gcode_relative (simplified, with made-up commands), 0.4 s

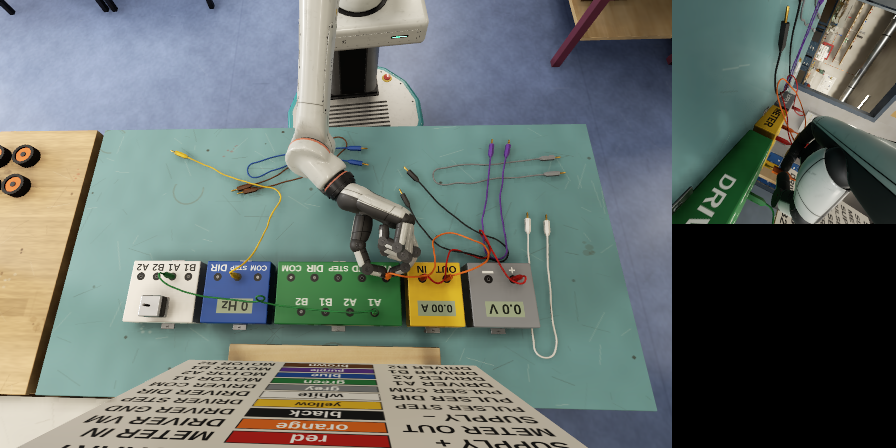R 875 -17 92, 96 -1 -27, 0 100 -1, 0, tips 25 54 154, 26 78 156, 9 64 89, -15 61 79, -32 60 72. Base. Camera 983 -98 774, -32 -2 -95, 7 100 -5

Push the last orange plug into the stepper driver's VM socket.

G91 G1 X0.1 Y-0.1 Z-4.8
